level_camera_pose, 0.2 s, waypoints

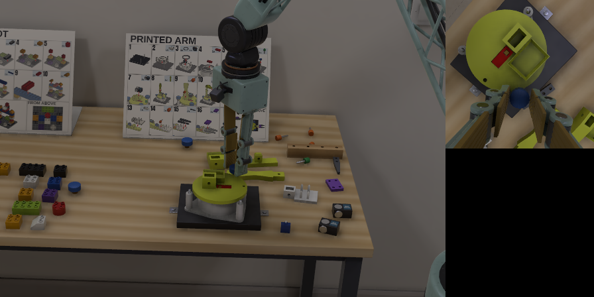R 65 906 1589, 0 100 0, -57 0 82, 34. Base. Camera 1813, 2 48 88, 100 -4 0
R516727647500600500443500582034 B500500500

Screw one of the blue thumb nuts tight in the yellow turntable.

R513727645500600500444500583034
